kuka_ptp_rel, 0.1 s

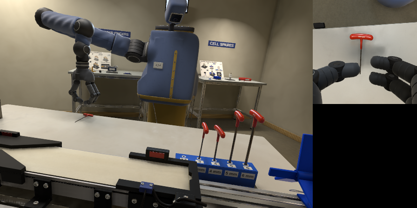R joints 122 61 -119 133 -78 11 73, 555 -340 823, 0 3 -100, 7 100 3, 15, tips 0 -20 158, 15 18 160, -15 18 160. Torso joints 499. Base. Camera 1396 182 1087, -95 -17 -25, -20 98 8

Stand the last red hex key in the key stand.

PTP_REL {A1 0.15, A2 0.09, A3 -0.39, A4 -0.01, A5 0.18, A6 -0.14, A7 -0.15}
GRIP(15.2)
SET_torso({t1 1.0})
